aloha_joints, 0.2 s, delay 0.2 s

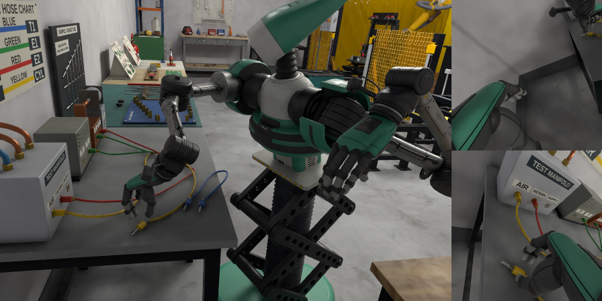R joints 104 -3 -101 71 65 -102 130, 559 50 43, 4 1 -100, 56 -83 1, 26, tips 15 27 125, 24 67 126, 6 67 126, -10 40 66, -21 39 59. L joints 135 132 -73 143 102 -96 12, 261 402 232, 0 0 -100, -100 0 0, 96, tips 15 12 123, 21 -106 124, 4 -106 125, -13 -107 122, -28 -104 102. Torso joints 176. Base. Camera 775 761 520, -51 -78 -38, -85 53 5
[2.350, 2.296, -1.279, 2.494, 1.788, -1.668, 0.218, 1.00, 0.015, 0.012, 0.123, 0.021, -0.106, 0.124, 0.004, -0.106, 0.125, -0.013, -0.107, 0.122, -0.028, -0.104, 0.102, 1.817, -0.053, -1.770, 1.245, 1.137, -1.788, 2.264, 0.27, 0.015, 0.027, 0.125, 0.024, 0.067, 0.126, 0.006, 0.067, 0.126, -0.010, 0.040, 0.066, -0.021, 0.039, 0.059, 0.176, 0.000, 0.000, 0.000]

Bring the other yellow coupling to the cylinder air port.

[2.353, 2.292, -1.270, 2.491, 1.795, -1.674, 0.220, 1.00, 0.015, 0.012, 0.123, 0.021, -0.106, 0.124, 0.004, -0.106, 0.125, -0.013, -0.107, 0.122, -0.028, -0.104, 0.102, 1.791, -0.055, -1.760, 1.242, 1.098, -1.793, 2.253, 0.26, 0.015, 0.027, 0.125, 0.024, 0.067, 0.126, 0.006, 0.067, 0.126, -0.010, 0.041, 0.066, -0.021, 0.039, 0.059, 0.174, 0.000, 0.000, 0.000]
